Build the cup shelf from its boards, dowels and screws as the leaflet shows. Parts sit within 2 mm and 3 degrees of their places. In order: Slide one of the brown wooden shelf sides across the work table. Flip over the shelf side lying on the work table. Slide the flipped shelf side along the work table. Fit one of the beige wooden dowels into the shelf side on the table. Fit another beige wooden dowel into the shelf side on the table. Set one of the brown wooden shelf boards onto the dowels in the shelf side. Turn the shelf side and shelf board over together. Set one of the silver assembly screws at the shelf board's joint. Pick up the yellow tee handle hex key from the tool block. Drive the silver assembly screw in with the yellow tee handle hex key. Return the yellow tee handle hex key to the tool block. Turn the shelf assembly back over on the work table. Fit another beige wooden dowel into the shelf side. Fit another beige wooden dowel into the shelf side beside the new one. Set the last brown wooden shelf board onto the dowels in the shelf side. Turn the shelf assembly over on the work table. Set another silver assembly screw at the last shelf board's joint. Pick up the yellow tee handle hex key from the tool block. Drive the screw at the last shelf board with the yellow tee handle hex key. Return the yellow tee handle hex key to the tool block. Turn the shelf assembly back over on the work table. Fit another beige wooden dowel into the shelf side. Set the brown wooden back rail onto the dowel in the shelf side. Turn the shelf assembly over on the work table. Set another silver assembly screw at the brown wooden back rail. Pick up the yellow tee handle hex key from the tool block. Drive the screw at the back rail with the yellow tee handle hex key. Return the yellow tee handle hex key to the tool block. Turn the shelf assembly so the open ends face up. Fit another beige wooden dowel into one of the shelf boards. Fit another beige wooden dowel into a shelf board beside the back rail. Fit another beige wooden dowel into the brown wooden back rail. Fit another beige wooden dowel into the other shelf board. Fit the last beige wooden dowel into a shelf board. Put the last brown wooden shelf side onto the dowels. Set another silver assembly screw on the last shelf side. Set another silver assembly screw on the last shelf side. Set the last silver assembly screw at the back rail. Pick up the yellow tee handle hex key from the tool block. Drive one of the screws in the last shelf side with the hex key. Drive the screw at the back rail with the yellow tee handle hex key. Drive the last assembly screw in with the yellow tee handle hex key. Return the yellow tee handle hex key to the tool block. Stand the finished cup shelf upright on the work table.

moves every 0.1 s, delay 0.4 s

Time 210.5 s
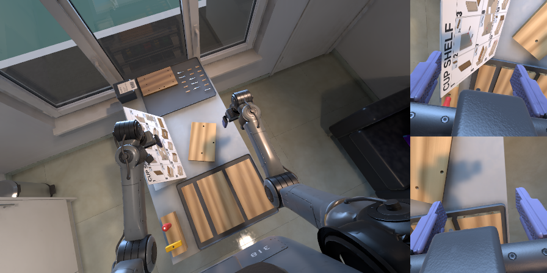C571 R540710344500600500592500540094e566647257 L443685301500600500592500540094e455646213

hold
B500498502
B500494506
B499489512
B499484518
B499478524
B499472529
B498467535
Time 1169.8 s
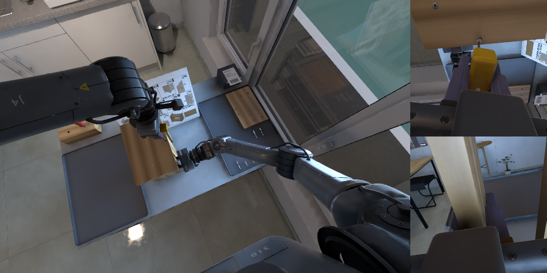C571 R452694279407501463463500593020e569640275 L460638301500600500481500598026e416530253

L499501500500447500500
L498500500500447500500
L499500500500447500500
L500500500500448500500e497509501
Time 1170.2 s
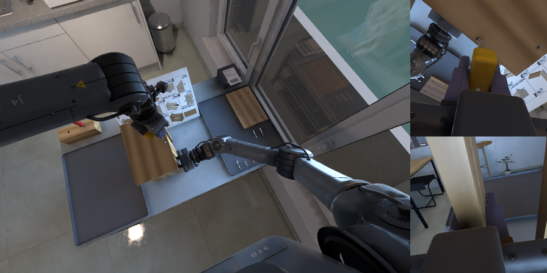C571 R452694279407501463463500593020e569640275 L460638302500600500416499553026e413536254

L499500500500448500500e501499500
L499500500500447500500e500499500
L499500499500447500500e500500500
L500501498500447500500e499500500
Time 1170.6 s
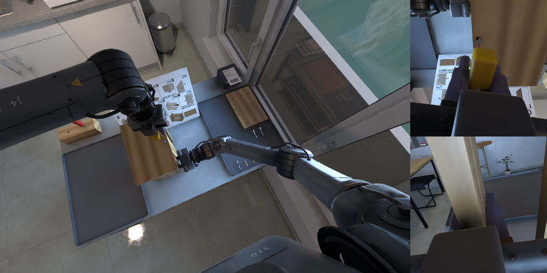C571 R452694279407501463463500593020e569640275 L460638302500600500403500475026e409542254

L500500498500447500500e499501500
L500500499500447499500e500498499
L500500499500448499500
L500499499500448500500e500499500
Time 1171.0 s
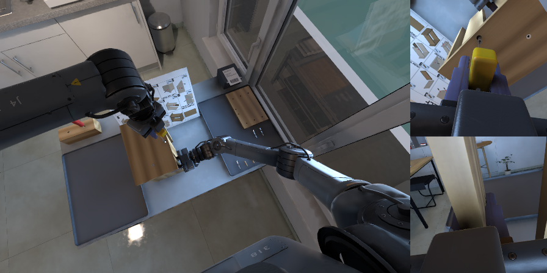C571 R452694279407501463463500593020e569640275 L459638302500600500452500412026e409542254

L500500499499447500500e501498500
L501500499500447500500e501499500
L501501499500447500500e500500500
L501500499500447500500
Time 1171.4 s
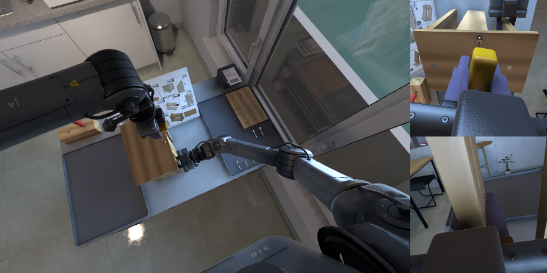C571 R452694279407501463463500593020e569640275 L459638302500600500531500405026e409543254

L501500499500451500500e496509501
L500500499500470500500
L500500500500490500500
hold
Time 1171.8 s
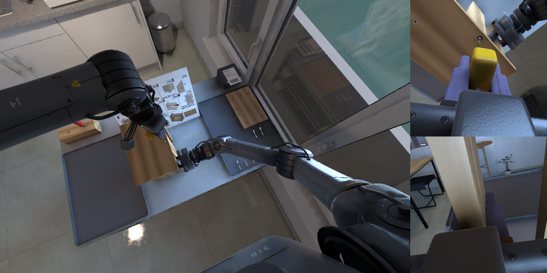C571 R452694279407501463463500593020e569640275 L459638301500600500590500457026e409542254

L500500500500500500500
R500500499500500501522
hold
hold
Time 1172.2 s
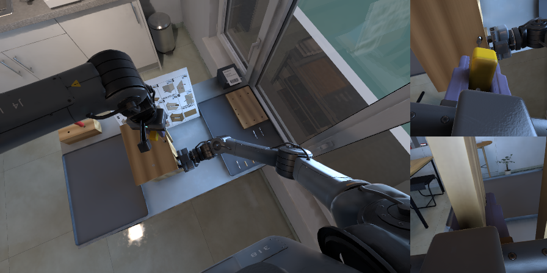C571 R453693280408501461461500592020e570639278 L460637302500600500600500496026e410544254

hold
hold
R500500501500500500500
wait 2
R501500500
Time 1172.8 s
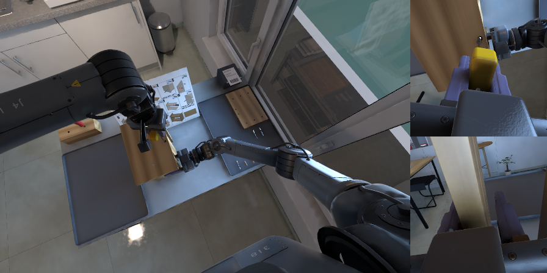C571 R452694279407500463463500593042e568640275 L459638301500600500600500493026e408546254

R505500502
R511500505
R521500509
R529500513
R534500517
R532499520500500500540
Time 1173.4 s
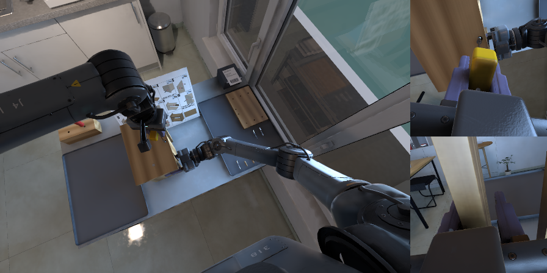C571 R454693280408500461461500592042e570639278 L460637302500600500600500495026e410544254

R521499526500501500540
R508498533500502501540
R495497537500503501540
R487497537500503500540
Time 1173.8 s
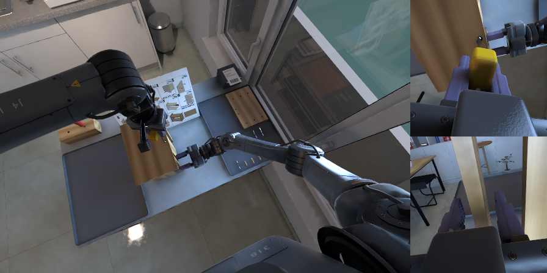C571 R466693286408501461461500592042e579637280 L460637302500600500600500495026e410544254

R484498527500502500529
R483499516500502500500
R482500504
R481500497
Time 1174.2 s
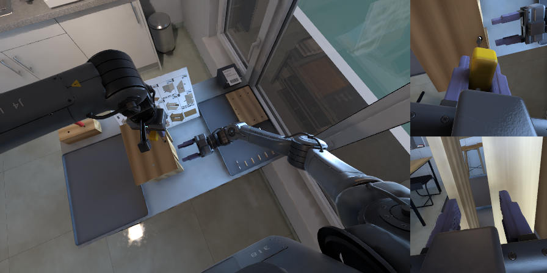C571 R471692300407500464464500593061e577633286 L460637302500600500600500495026e410544254

R481500494
R481500493
R482501493
R483501494
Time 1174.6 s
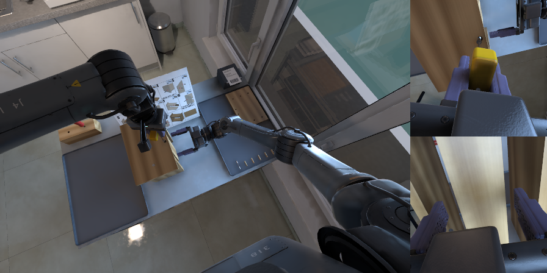C571 R463691307406500466466500594090e567631289 L460637302500600500600500495026e410544254

R487500495
R492500497
R497500498
hold
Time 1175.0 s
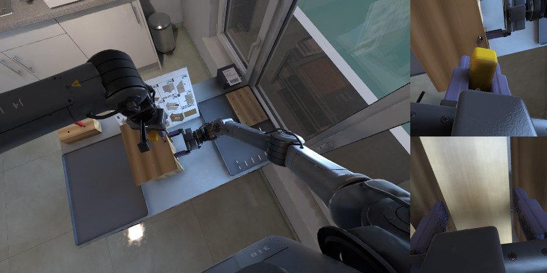C571 R455691305406500466466500594090e561632287 L460637302500600500600500495026e410544254

R500500500
hold
R500500500500500500460
R500500501500500500460
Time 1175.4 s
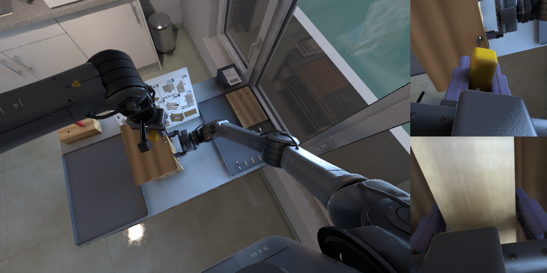C571 R451691303406500467467500594090e558632287 L460637302500600500600500495026e410544254

R499500502500500500460
R499499502
hold
R500500501500500500460
R500500501500500500490
R500500501500500500490
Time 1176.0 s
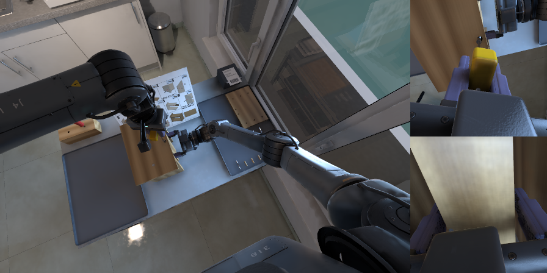C571 R451691303406500467467500594090e557632287 L460637302500600500600500495026e410544254

R500500501500500500490
hold
hold
hold
hold
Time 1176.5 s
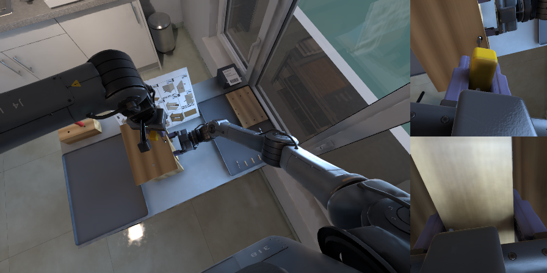C571 R451691304406500467467500594074e557632287 L460637302500600500600500495026e410544254

hold
R501500501500499500500
R501500501500498500500
R501500500500497500500
R501500500500497500500
R501500500500497500500
R501500500500497500500
R501500500500497500500
R500500500
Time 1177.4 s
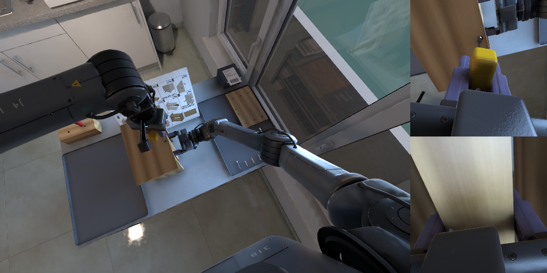C571 R451691304407500464464500593074e555631288 L460637302500600500600500495026e410544254

R500500500500498500500
hold
hold
hold
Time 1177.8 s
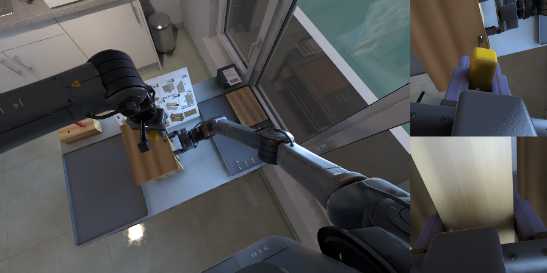C571 R451691303408500461461500592074e552629289 L460637302500600500600500495026e410544254

L501499499
L502499499
L502500499500501500500
L502501498
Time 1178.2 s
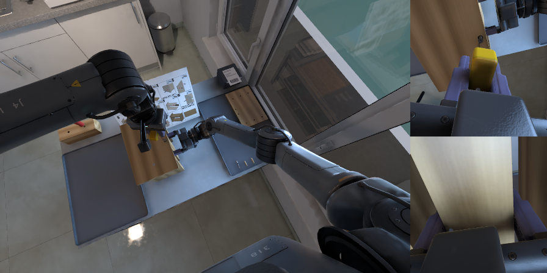C571 R451691303409500459459500591074e551629289 L460637302500600500600500495026e410544254

hold
hold
hold
L499499501500499500500
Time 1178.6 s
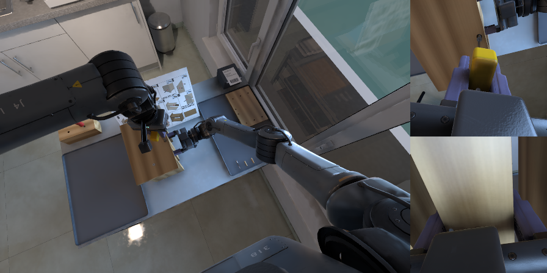C571 R451691303409500459459500591074e551629289 L461637301500600500600500495026e410544254

L499500501
L499501501500499500500
L499502500
L500502500
L500502500
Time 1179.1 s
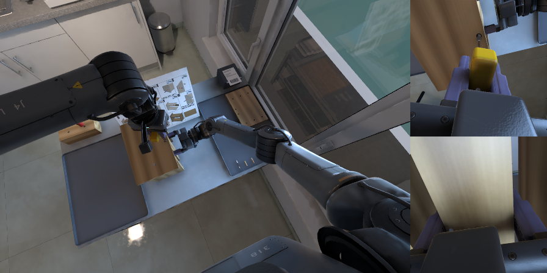C571 R451691303409500459459500591074e551629289 L461637301500600500600500495026e410544254

L500503500
L500504500
hold
hold
L499502500
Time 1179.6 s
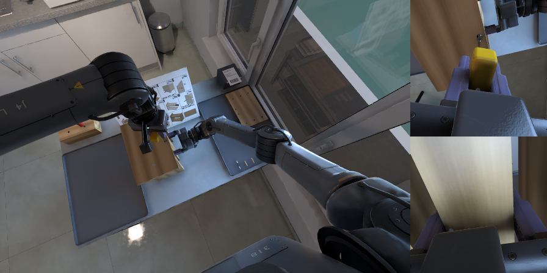C571 R451691304409500459459500591074e551629289 L461637301500600500600500496026e410545255

L499500500501499500500
L500499500501490500500
L500499500500483500500
L500500500500488500500
hold
L500501500
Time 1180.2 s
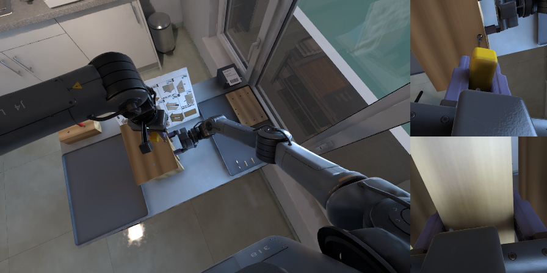C571 R451693303408500461461500592074e550630287 L460639300500600500600500497026e408546255

L500502500
L500503500e502498500
R499500499 L500504500
L500505500500500500500
hold
